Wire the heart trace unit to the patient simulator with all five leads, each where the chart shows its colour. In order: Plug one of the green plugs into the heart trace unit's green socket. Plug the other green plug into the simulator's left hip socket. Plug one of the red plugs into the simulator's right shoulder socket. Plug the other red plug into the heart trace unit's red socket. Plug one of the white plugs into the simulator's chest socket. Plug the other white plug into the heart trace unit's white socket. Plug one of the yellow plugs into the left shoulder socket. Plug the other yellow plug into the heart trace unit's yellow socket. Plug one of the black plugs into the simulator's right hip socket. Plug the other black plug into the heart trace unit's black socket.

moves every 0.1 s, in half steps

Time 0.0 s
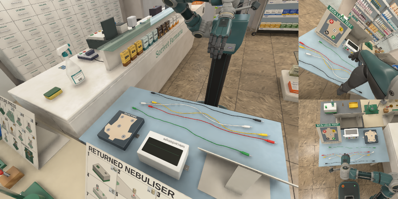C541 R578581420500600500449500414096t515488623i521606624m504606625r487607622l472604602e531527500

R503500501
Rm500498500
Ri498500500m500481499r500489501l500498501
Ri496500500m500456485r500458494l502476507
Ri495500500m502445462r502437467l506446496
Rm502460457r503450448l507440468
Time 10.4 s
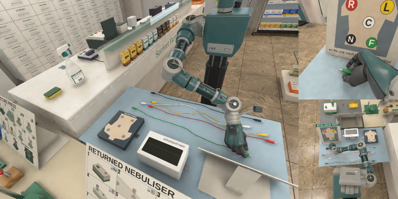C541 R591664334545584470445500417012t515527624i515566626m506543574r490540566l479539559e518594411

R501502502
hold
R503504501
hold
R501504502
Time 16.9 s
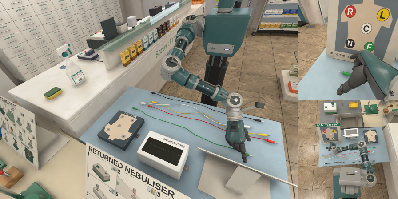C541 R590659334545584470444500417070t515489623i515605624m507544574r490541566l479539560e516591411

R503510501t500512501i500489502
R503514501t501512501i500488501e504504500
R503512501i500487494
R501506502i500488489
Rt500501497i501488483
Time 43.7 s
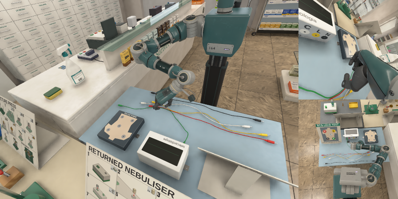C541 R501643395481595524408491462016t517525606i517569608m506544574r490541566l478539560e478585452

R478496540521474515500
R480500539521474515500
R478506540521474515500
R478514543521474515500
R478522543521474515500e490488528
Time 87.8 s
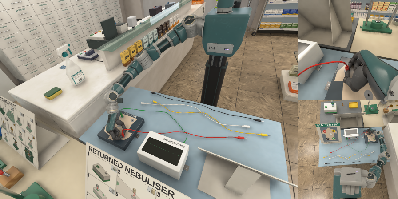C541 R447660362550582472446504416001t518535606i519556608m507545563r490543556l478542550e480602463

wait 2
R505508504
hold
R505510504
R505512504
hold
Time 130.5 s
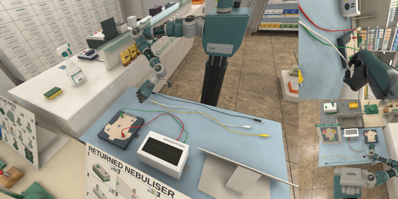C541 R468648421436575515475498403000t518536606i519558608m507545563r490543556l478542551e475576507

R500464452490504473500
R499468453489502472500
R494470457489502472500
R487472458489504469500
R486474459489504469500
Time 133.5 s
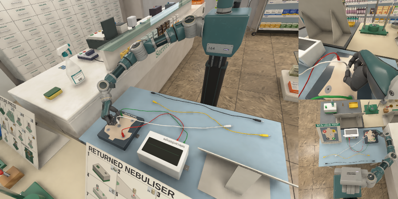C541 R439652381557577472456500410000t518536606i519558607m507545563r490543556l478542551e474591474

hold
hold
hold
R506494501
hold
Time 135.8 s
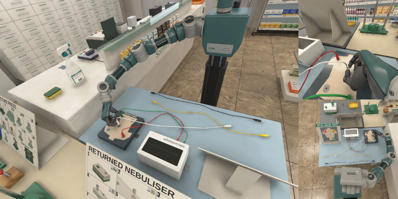C541 R438654381557577471456499410000t518536606i518558607m507545563r490543556l478542551e475593473

R504504502i504483488
R504502502
R504502502
R503502501
R504504500
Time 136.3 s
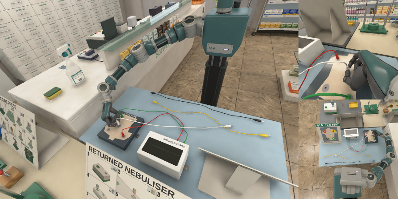C541 R438655381557577471456499410000t518536606i518558607m507545563r490543556l478542551e475594472

R504504500
R503504501
R503504501
R503506501
hold
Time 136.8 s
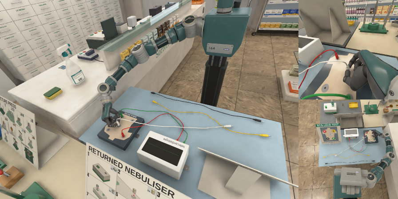C541 R438656381557577471455499410000t519536606i518558607m507545563r490543556l478542551e476594471

R504504502
R506504501
hold
R506506501
R504506502
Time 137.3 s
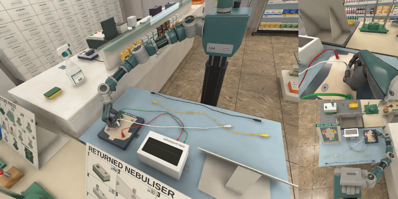C541 R438657381557577471455499410000t519536606i518558607m507545563r490543556l478542551e476595471

hold
R503508501
hold
R504508500
R504508500
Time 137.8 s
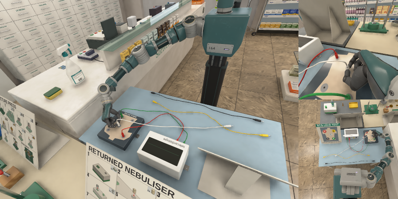C541 R438657381557577471455499411000t519536606i518558607m507545563r490543556l478542551e476595470

R506510501
hold
R506510501
R506510501
R506512501
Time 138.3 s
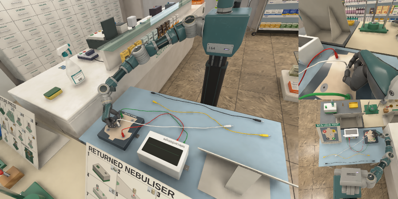C541 R438657381557577470455499411000t520536606i519558607m507545563r490543556l478542551e476595470

hold
R506514501
hold
R506510501
hold
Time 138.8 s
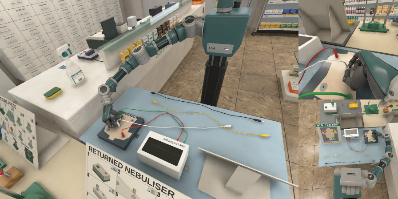C541 R438659381557577470455499411000t520536606i519558607m507545563r490543556l478542551e477596469

hold
R504508500
R504504500t499518490
R506502501
R504500502500500500500
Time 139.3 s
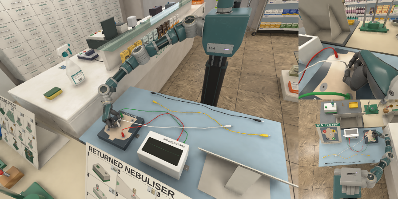C541 R438658381557577471455499411000t519536606i519558607m507545563r490543556l478542551e477596469

R504498502
R504496502
R506494501
R506492501
hold
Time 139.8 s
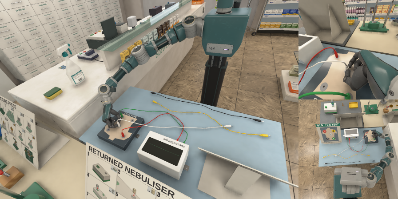C541 R438658381557577471455499410000t518536607i518558607m507545563r490543556l478542551e476596471

R504492500
hold
hold
hold
Rt502518488
hold
hold
R506496501
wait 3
Rt501512493i502490494
Rt500502499i500498499
Rt500499500i500501500
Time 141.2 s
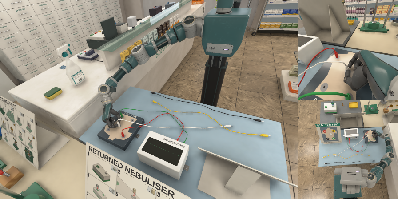C541 R438658381557577471455499411000t517536607i518558607m507545563r490543556l478542551e476595471

R504498502t500498500i500502500
Rt501497500i500503500
Rt501497500i500503500
Rt500494500i499506500m500499503r500498502l500499502
Rm500500506r500499504l500499503
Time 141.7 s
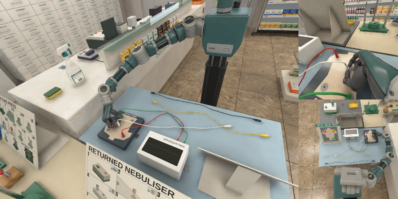C541 R438658381557577471455499410006t517532607i518562607m507544564r490543556l478542551e476595471

Rm500500506r500498507l501498506
Rm500500506l500499503
Rm499499505r500500503
Rm499500504r500500502l500500502
R503496501t500500499r500500502
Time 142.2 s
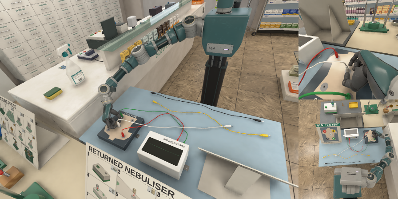C541 R438658381557577471455499410011t517528607i517566607m506543573r490541563l478540556e476596471

R501492502
R498488504r500499501l500500501
R494484506r500499501
R490480506l501499502
R490478506r500500501
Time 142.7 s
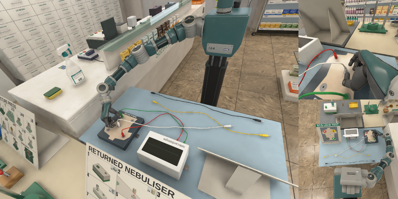C541 R436655382557577471455499411011t517529606i517566607m506544573r490540566l478540559e476594471

R492480505
R494484506
R499488506
R502494503
hold
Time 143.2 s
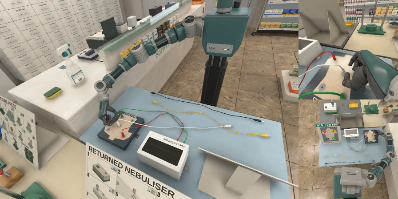C541 R434653383557577471455499410011t517529606i517566607m506544573r490540566l479539560e475593471

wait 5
R507498503
hold
hold
hold
R507480503
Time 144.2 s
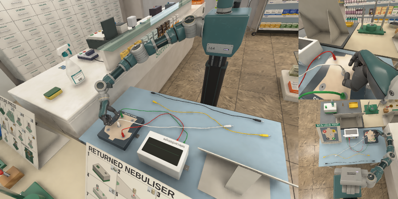C541 R434653383557577471455499410011t517529606i517566607m506544573r490540566l479539560e475593471

R512460507501498502500
R519436511499496503500
R529426515499494503500
R541430512499494503500
R552442507502494503500e491464546
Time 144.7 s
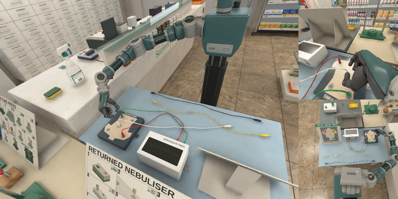C541 R439639385557578472458498409011t517529606i517566607m506544573r490540566l479539560e473586483

R569462503502494503500
R579476501501492502500
R588490500502492503500
R593494500500492504500
R596496498500492504500
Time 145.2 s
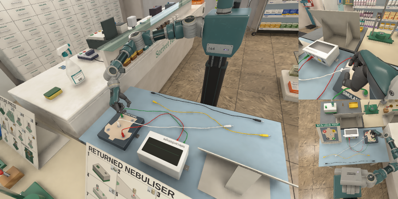C541 R458633386555580477464498407011t517529606i517566607m506544573r490540566l479539560e472580494

R599500498500492504500
R598500497500492504500e500488512
R599500496500492504500
R598500497502492503500
R598500497502490503500
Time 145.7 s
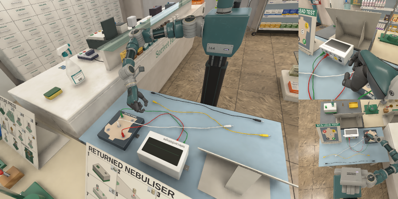C541 R483634385554582482471498404011t517529606i517566607m506544573r490540566l479539560e472578497

R596500498502490503500
R599500498500492504500
R598500497500492504500
R597500495500492504500e497496476
R596506493502492503500
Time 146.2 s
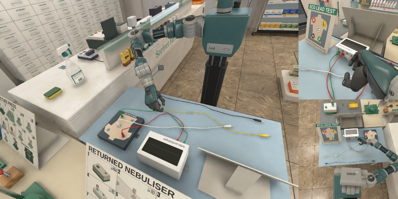C541 R506634384552585487478498402011t517529606i517566607m506544573r490540566l479539560e472577494

R597510492500492504500
R594516492502492503500
R592518491502494503500
R591522489499494503500
R593526490499494503500
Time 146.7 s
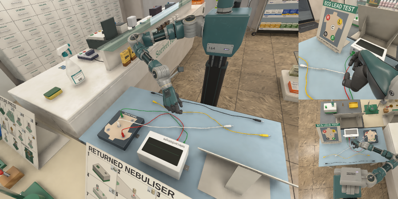C541 R529638382550586491484498401011t517529606i517566607m506544573r490540566l479539560e472582483

R591530489500494504500
R590530488500494504500
R590530488500494504500e519542438
R593528490502494503500
R593528490502492503500
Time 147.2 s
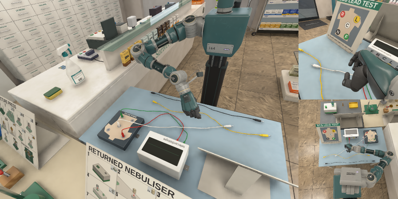C541 R552646378547588494490499401011t517529606i517566607m506544573r490540566l479539560e476594467

R593528490500492504500
R592530488500494504500
R592532488500494504500e545548438
R589534490500494504500
R588538493500494504500
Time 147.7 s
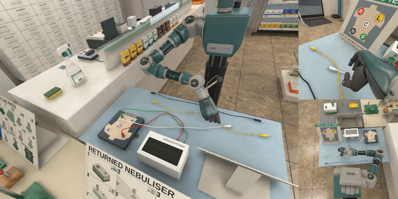C541 R575654375545589498496500400011t517529606i517566607m506544573r490540566l479539560e487606451

R582544495
R574546493e551544465
R546546494
R521540499
R502526503
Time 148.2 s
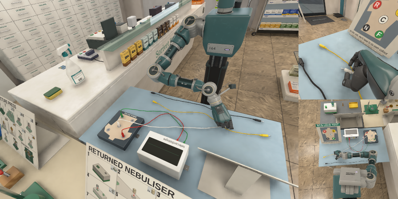C541 R589665374544590499497500400011t517529606i517566607m506544573r490540566l479539560e498616444

hold
hold
R502500499500498500500
hold
hold
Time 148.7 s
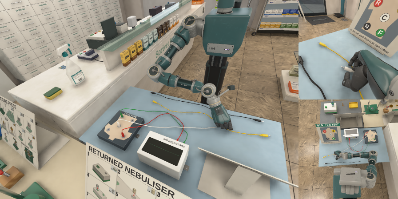C541 R589667374544590499498500400011t517529606i517566607m506544573r490540566l479539560e498617444

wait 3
R502500499
hold
hold
R501500502
hold
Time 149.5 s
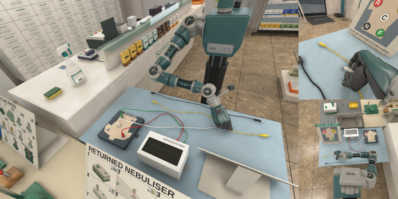C541 R588667374544590499498500400011t517529606i517566607m506544573r490540566l479539560e498617444

hold
R503504501
R503508498
R503512498
R504512500
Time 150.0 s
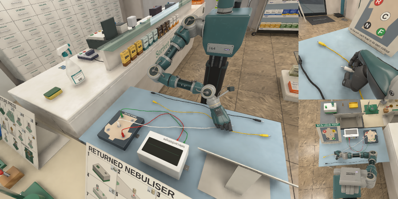C541 R588668374544590499498500400011t517529606i517566607m506544573r490540566l479539560e498617445

R503510501
R503506501
R500504500
hold
R502504499
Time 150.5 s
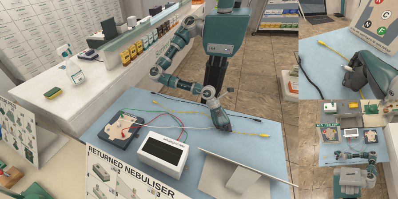C541 R588670374544590499498500400011t517529606i518566607m506544573r490540566l479539560e499618445

R503504501
R503504501i500500501
R503500501
Rt500499501
R503500501
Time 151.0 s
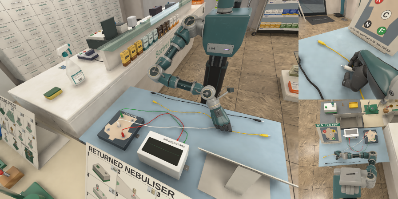C541 R588670373544590499498500400011t517528606i518565608m506544574r490540566l479539560e499618445

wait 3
Rt500501500i500499500
R503502501t500504499i500496499m500500499r500500498l500500498
Rt501507497i501493497m501500497r500500497l500500497
R504504502t501509496i502491496r500500497
Rt501508497i501493497m500500497r500500497l501500497
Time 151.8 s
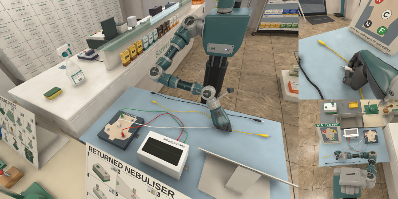C541 R588670374544590499498500400001t518535604i519559605m507544571r490540563l479539557e499618445

Ri501495499m500500497r500500497
Rt500502500i500498500m500500497r500500497l501501498
Rm500500497r500500497l500500498
Rt500504499i500496499m500500497l500500498
Rt500505499i500495499m500500497r500501497l500500498
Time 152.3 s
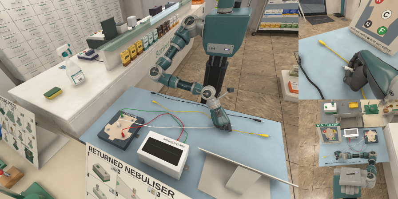C541 R589670374544590499498500400000t518536604i519558606m507544566r490540559l479540553e499618445

Rt500506498i501493498m500500497l500501498
Rt501507497m500501498
Ri502492497m500501498r499501499l500501499
Rt501508497
Rr499501499l500501499
